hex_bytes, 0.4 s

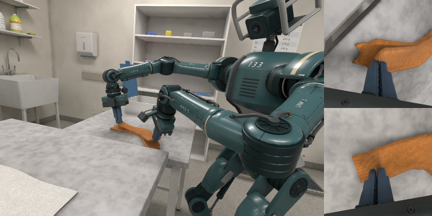R -182 271 749, 21 98 -3, 96 -21 -18, 3. L 0 272 599, -18 90 41, -34 -44 83, 2. Base. Camera 1177, 2 25 97, 100 -9 0

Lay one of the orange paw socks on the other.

79D79B8C58147F7802C7D8627788AC81C80280AC77800800800
